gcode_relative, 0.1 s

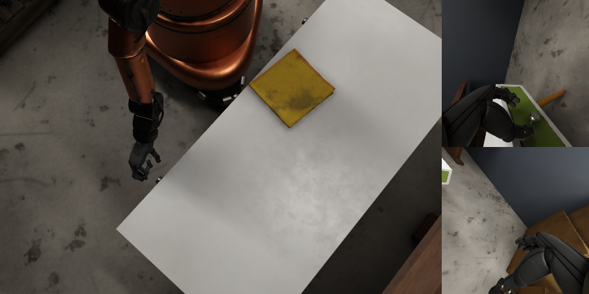R 428 -168 709, -1 0 -100, 100 0 -1, 81, tips 13 -10 103, 18 89 104, 3 90 105, -11 90 102. L 534 311 442, 0 43 -90, -100 -1 -1, 46, tips 12 -10 105, 20 -68 105, 5 -69 105, -8 -34 55. Camera 595 685 1678, -18 -20 -96, -66 75 -3

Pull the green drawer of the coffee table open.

T2 G91 G1 X0.7 Y3.1 Z-4.7 A0.0 B0.0 C0.0 S46.4
